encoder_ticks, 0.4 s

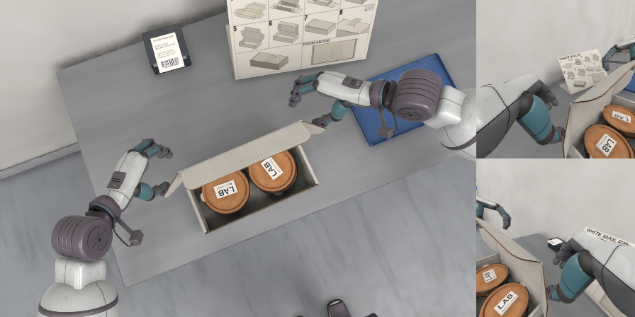R joints 96 47 -64 98 79 -47 27, 825 -78 217, 0 46 -89, 88 41 22, 54, tips 21 21 153, 29 95 155, 6 95 154. L joints 91 61 -57 90 103 -49 -1, 823 303 215, 0 -47 -88, -90 38 -21, 55, tips 21 -21 153, 29 -96 155, 6 -96 154. Torso joints 422. Base. Camera 635 189 1079, 17 -7 -98, -39 -92 0
3141,2578,1323,3164,2946,1517,2350,54,21,21,153,29,95,155,6,95,154,3082,2745,1403,3075,3219,1488,2038,55,21,-21,153,29,-96,155,6,-96,154,422,0,0,2048

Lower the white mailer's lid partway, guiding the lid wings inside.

3135,2564,1299,3240,2841,1519,2476,55,22,21,153,29,95,155,6,95,154,3079,2767,1369,3180,3154,1540,2144,55,22,-21,153,29,-96,155,6,-96,154,422,0,0,2048
